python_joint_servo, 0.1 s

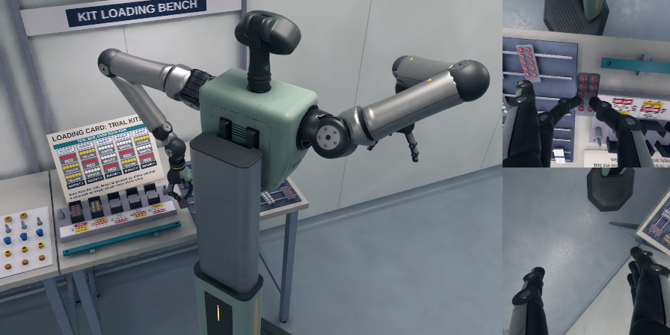R joints -28 128 32 129 -66 24 64, 410 -313 399, 0 0 -100, 0 100 0, 126, tips 0 -75 145, 23 74 147, 0 74 147, -23 74 147. L joints 39 100 -125 139 -5 -41 54, 79 366 98, 2 -1 -100, -83 56 -3, 10, tips 0 13 145, 23 -86 142, 0 -14 147, -23 -84 142. Torso joints 947. Base. Camera -956 -644 1312, 67 44 -60, 56 -83 1
right.servo_j([-0.485, 2.239, 0.559, 2.252, -1.157, 0.422, 1.115])
right.gripper.move(0.126)
right.move_thumb(0.000, -0.075, 0.145)
right.move_index(0.023, 0.074, 0.147)
right.move_middle(0.000, 0.074, 0.147)
right.move_ring(-0.023, 0.074, 0.147)
left.servo_j([0.686, 1.738, -2.180, 2.433, -0.083, -0.714, 0.936])
left.gripper.move(0.010)
left.move_thumb(0.000, 0.013, 0.145)
left.move_index(0.023, -0.086, 0.142)
left.move_middle(0.000, -0.014, 0.147)
left.move_ring(-0.023, -0.084, 0.142)
torso.move(0.947)
base.move(0.000, 0.000, 0.000)

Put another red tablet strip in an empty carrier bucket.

right.servo_j([-0.482, 2.244, 0.562, 2.245, -1.160, 0.431, 1.112])
left.servo_j([0.595, 1.882, -2.172, 2.378, 0.023, -0.524, 0.781])
left.gripper.move(0.000)
left.move_thumb(0.000, 0.000, 0.139)
left.move_index(0.023, -0.089, 0.140)
left.move_middle(0.000, 0.007, 0.136)
left.move_ring(-0.023, -0.078, 0.145)
torso.move(0.943)
